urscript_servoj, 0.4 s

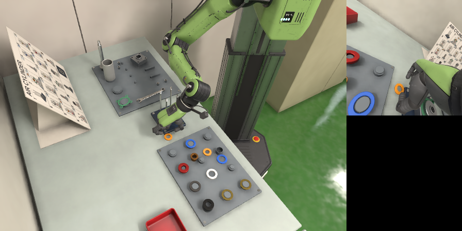R joints -17 39 120 -98 87, 336 -408 19, -3 0 -100, 26 -97 -1, 27, tips 16 18 107, 16 76 107, 6 44 74, -10 40 66. Torso joints 782. Base. Camera 963 -423 881, -64 3 -77, 1 100 3
servoj([-0.2881, 0.6733, 2.0862, -1.7188, 1.5227])
rq_move(183)
set_thumb([0.016, 0.018, 0.107])
set_index([0.016, 0.076, 0.107])
set_middle([0.006, 0.044, 0.074])
set_ring([-0.010, 0.040, 0.066])
set_torso([0.782])
set_base([0.000, 0.000, 0.0000])

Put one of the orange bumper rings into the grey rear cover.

servoj([-0.2855, 0.6817, 2.1054, -1.7423, 1.5243])
rq_move(182)
set_index([0.016, 0.076, 0.108])
set_ring([-0.010, 0.040, 0.065])
set_torso([0.767])
set_base([0.000, 0.000, 0.0002])
